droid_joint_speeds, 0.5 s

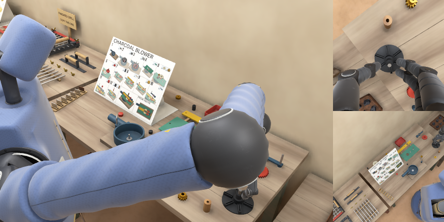R joints 128 24 -123 108 -65 27 75, 730 -88 76, 0 0 -100, -8 100 0, 39, tips 0 -31 177, 15 30 178, -15 30 178. Torso joints 479. Base. Camera 345 -805 889, 14 82 -56, 99 -14 4

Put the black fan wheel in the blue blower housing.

[-0.04, 0.00, -0.03, 0.02, 0.05, -0.06, 0.02, 0.82, 0.000, 0.014, -0.002, 0.000, -0.010, -0.001, 0.000, -0.010, -0.001, 0.003, 0.000, 0.000, 0.000]
